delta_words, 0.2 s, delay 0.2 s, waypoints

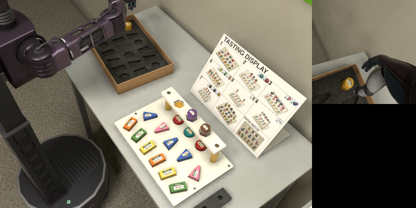R -144 984 1376, 0 100 0, 53 0 85, 51, tips 12 8 104, 20 71 105, 5 71 105, -8 34 56, -18 33 50. Base. Camera 1119, 0 78 62, 100 0 0

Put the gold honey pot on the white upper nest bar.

R left 1 down 34 away 1 ccw 1 close 1t500500500i500499500m500499500r500500500l500500499 B500500500
